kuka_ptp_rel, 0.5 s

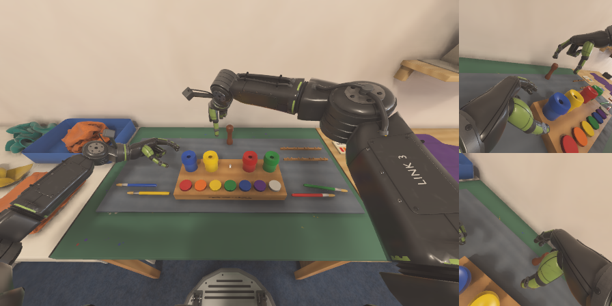R joints 103 5 -103 64 80 -58 55, 621 62 169, -2 6 -100, 98 21 -1, 87, tips 14 -4 124, 24 98 126, 6 98 125, -10 40 63, -21 39 57. L joints 36 58 -37 87 121 -50 7, 518 230 100, -16 -86 -49, -98 18 1, 79, tips 15 1 125, 24 -93 126, 6 -93 126, -10 -40 66, -21 -39 60. Torso joints 359. Base. Head 0 45. Camera 104 2 530, 71 0 -71, 0 -100 0

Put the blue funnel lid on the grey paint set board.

R: PTP_REL {A1 2.32, A2 -3.12, A3 0.24, A4 15.28, A5 -5.59, A6 -1.00, A7 19.47}
R: GRIP(87.1)
R: SET_thumb({thumb_x 0.9, thumb_y 0.0, thumb_z 0.0})
R: SET_ring({ring_x 0.0, ring_y 0.0, ring_z 1.3})
R: SET_little({little_x -0.4, little_y -0.1, little_z 1.6})
L: PTP_REL {A1 0.03, A2 -0.06, A3 -0.05, A4 -0.06, A5 -0.05, A6 0.01, A7 -0.01}
L: GRIP(78.9)
